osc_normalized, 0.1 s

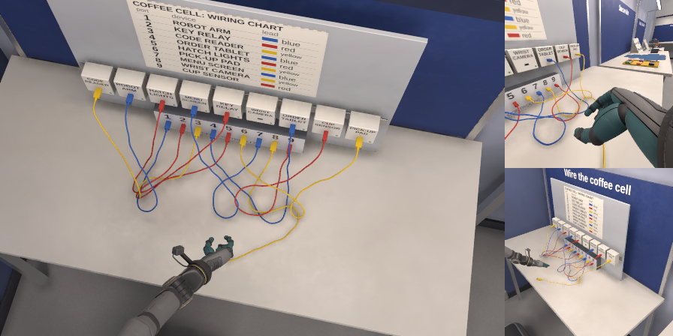R 480 -132 135, 72 21 -66, 29 -96 1, 15, tips 12 20 104, 13 59 105, 5 36 62. Base. Camera 69 -300 1755, 36 7 -93, 19 -98 0

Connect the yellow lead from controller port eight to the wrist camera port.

[-0.006, -0.006, -0.012, 0.000, -0.001, 0.111, 0.63, 0.000, 0.000, 0.000, 0.000, 0.000, 0.000, 0.000, 0.000, 0.000, 0.000, 0.000, 0.000]
